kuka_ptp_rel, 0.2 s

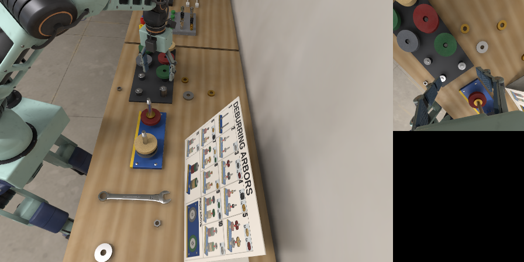R joints -19 42 52 90 -35 66 -4, 349 427 138, 0 0 -100, 99 -14 0, 100. Torso joints 330. Base. Camera 600 -221 758, -6 56 -83, 97 23 9

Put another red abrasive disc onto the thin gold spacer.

PTP_REL {A1 -6.64, A2 4.63, A3 -0.85, A4 -8.29, A5 -1.83, A6 3.69, A7 2.22}
